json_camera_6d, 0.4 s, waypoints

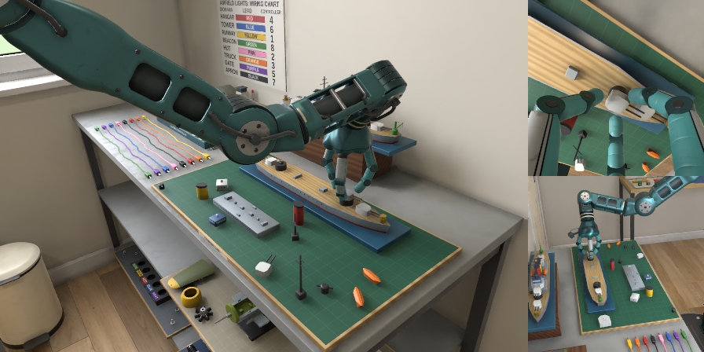R 174 24 827, 6 89 45, 59 34 -73, 35, tips 0 -26 153, 23 13 152, -22 13 152. Base. Camera 491, -5 -89 -46
{"arm": {"position": [0.174, 0.024, 0.827], "rotation": [0.804, -0.310, 0.507, 0.592, 0.337, -0.732], "gripper": 0.035, "thumb": [0.000, -0.026, 0.153], "index": [0.023, 0.013, 0.152], "middle": [-0.022, 0.013, 0.152]}, "base": [0.000, 0.000, 0.000]}

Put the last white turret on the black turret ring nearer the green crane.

{"arm": {"position": [0.169, -0.063, 0.782], "rotation": [0.804, -0.311, 0.507, 0.592, 0.337, -0.732], "gripper": 0.035, "thumb": [0.000, -0.025, 0.152], "index": [0.023, 0.013, 0.152], "middle": [-0.021, 0.012, 0.153]}, "base": [0.000, 0.000, 0.000]}
